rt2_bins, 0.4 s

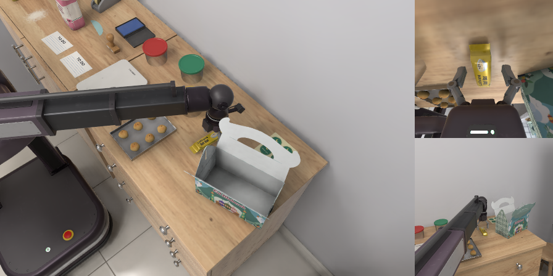R 493 650 840, -1 -12 -99, 100 -9 0, 62. Camera 909 264 1744, -40 35 -85, 65 76 1

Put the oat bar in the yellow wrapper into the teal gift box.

0 128 128 128 128 128 128 154
